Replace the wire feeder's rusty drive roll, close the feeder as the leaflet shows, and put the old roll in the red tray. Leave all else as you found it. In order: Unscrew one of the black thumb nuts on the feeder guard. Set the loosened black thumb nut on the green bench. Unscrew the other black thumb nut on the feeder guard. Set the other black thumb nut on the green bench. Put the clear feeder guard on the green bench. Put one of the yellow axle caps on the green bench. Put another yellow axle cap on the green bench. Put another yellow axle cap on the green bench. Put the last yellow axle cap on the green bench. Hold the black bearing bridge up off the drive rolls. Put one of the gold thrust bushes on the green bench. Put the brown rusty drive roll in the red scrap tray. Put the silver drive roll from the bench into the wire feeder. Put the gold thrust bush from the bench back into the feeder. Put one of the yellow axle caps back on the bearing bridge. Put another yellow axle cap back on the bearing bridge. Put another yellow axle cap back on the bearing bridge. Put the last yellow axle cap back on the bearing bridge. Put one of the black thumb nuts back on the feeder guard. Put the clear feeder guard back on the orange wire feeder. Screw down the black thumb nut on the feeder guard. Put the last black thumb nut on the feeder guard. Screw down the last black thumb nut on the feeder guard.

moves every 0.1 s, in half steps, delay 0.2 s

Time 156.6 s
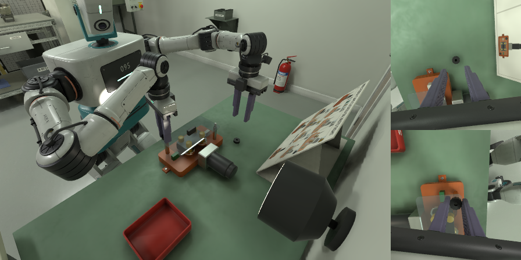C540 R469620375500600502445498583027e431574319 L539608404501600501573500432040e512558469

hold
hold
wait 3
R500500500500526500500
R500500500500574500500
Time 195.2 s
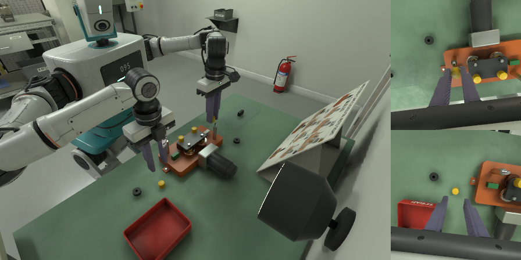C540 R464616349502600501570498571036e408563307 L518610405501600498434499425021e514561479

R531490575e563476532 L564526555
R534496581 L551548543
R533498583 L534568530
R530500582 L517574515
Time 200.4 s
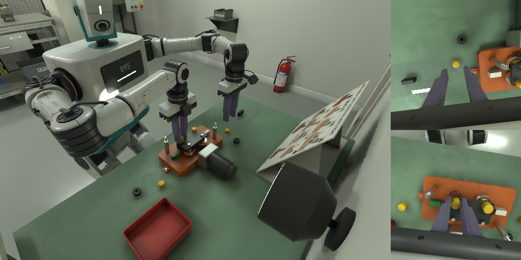C540 R478628386501600501570499571021e438564326 L534619418501600498434499425036e515566491

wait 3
R500498500
R500494500
R500490500
R500484500
R500484500
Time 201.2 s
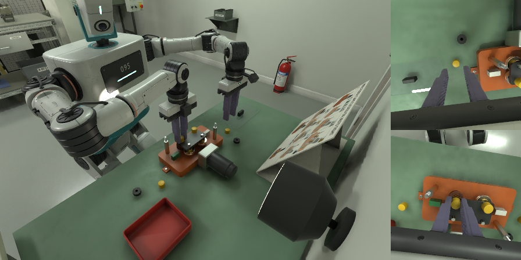C540 R478628386501600501570499571021e438564326 L534619418501600498434499425036e515566490

R500492500
R500492500
R500490500
R500492500
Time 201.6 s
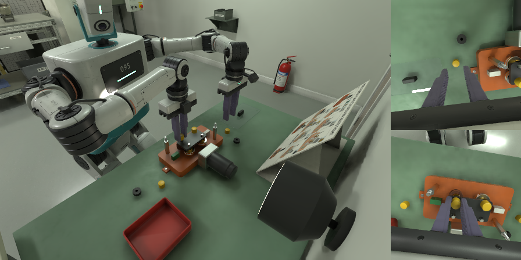C540 R478625386501600501570499571021e438562326 L534619418501600498434499425036e515566490

hold
hold
hold
R500494500
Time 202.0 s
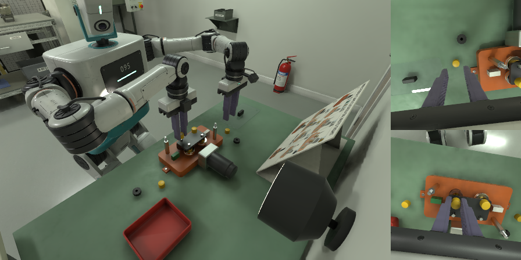C540 R478623386501600501570499571021e438562326 L534619418501600498434499425036e515566490

R500486500
R500474500
R495468497
R484470483 L498492500
R473478467 L498484500
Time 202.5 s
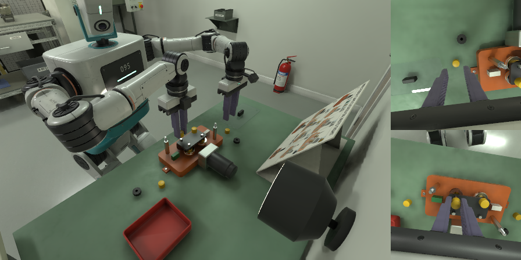C540 R478619386502600501570498571021e438559326 L534619418501600498434499425036e515566490

R462490450 L498474498
R454500440 L495466497
R448508431 L479464488
R447512427 L459468479
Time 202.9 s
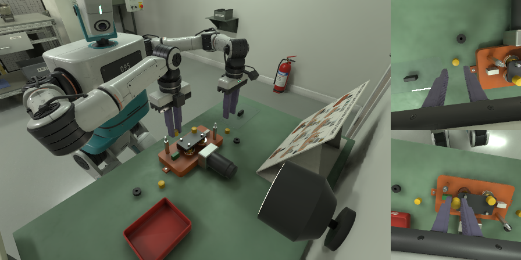C540 R472615377502600501570498571021e428560318 L534614418501600498434499425036e515564490

R447516427 L441480471
R448524431e417512463 L430490465
R459546447e431518473 L423496462
R475568466e456536482 L421496462
